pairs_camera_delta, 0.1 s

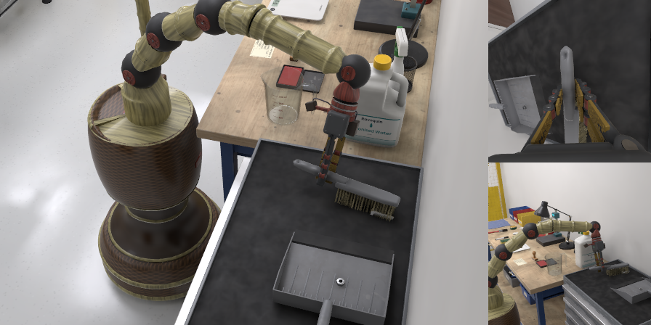R 204 35 1546, -21 91 36, 38 -27 89, 25. Camera 2141, -2 -71 -71

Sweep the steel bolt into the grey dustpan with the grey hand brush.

position x=-13 y=+18 z=-19 rotation rx=-0.3 ry=-0.4 rz=-1.0 grip=-25
